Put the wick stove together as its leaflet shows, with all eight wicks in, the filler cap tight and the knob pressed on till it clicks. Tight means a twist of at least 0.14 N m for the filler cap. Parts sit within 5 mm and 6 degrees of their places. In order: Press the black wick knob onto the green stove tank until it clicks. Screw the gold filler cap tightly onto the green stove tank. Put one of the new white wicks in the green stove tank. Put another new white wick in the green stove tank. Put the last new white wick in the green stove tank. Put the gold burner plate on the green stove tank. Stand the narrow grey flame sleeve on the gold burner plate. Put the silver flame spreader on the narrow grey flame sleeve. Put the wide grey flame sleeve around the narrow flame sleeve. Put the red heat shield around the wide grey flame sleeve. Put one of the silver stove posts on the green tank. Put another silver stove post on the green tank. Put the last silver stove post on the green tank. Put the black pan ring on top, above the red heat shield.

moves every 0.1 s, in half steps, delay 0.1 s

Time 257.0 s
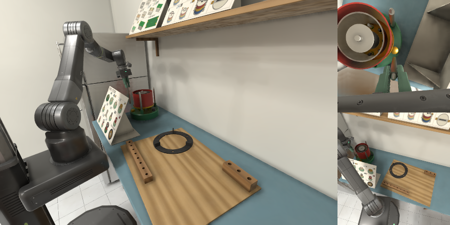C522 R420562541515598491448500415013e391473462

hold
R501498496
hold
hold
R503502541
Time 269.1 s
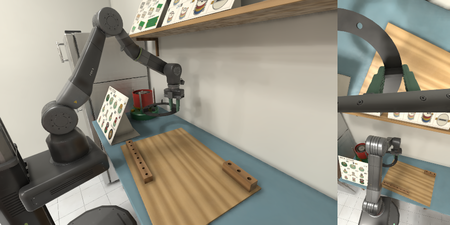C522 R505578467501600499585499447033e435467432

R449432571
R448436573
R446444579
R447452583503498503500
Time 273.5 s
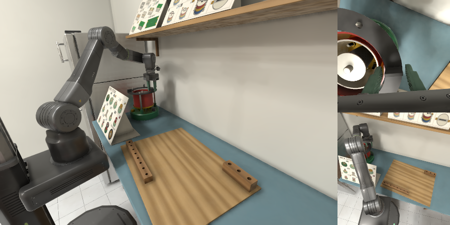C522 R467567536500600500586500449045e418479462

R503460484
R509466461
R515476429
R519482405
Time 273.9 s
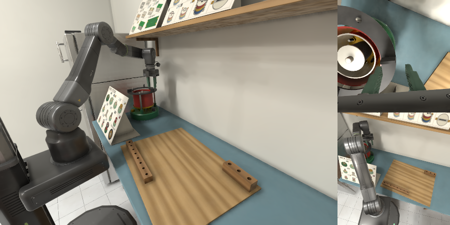C522 R469560528500600500586500449045e418473455

R521488393
R522492389
R522496389
R520498389
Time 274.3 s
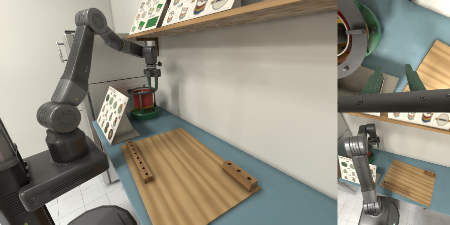C522 R474559504500600501586500449045e417463440

R518500388
R518500390
R516502389
R516506387
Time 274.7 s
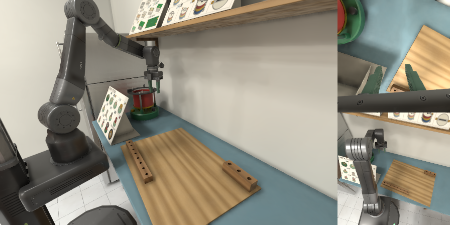C522 R478560480500600501586501449045e416457427

R518506388
R521506391498502499500
R527506393
R529506400
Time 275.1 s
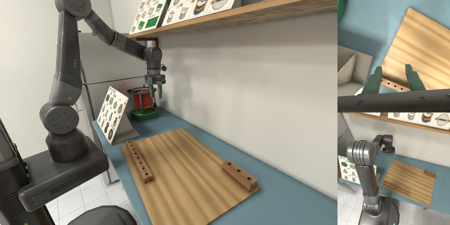C522 R482561459500600500586500448045e415454418

R525504413
R516504434
R511502455
R506500475
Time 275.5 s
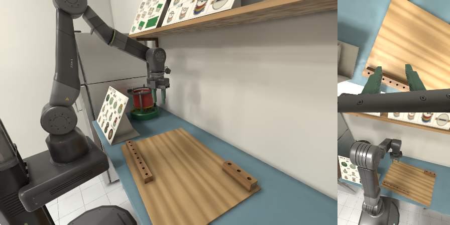C522 R488562441500600500586500448045e416453411

hold
R499500497
hold
hold
hold
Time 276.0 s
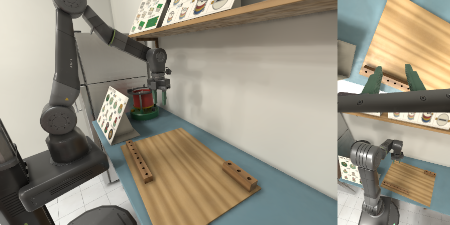C522 R488563440500600500586500448045e417453411

hold
R497498501
R497498503
hold
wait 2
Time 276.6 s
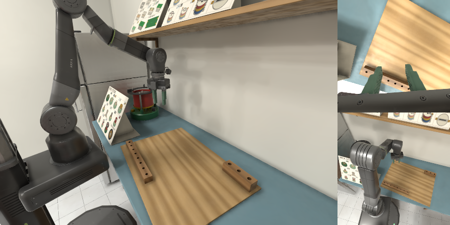C522 R488562440500600500586500448045e417453411

hold
hold
hold
hold
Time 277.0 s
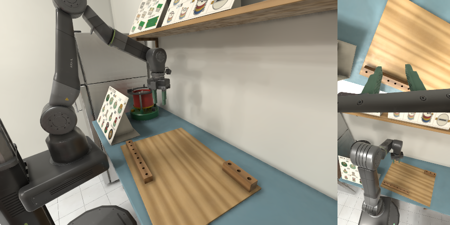C522 R488562440500600500586500448045e417453411

hold
hold
hold
hold
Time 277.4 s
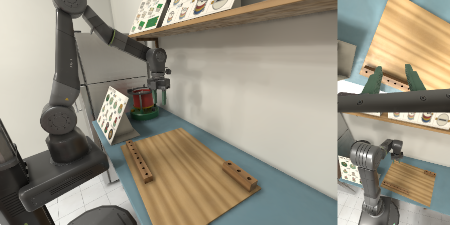C522 R488562440500600500586500448045e417453411

done
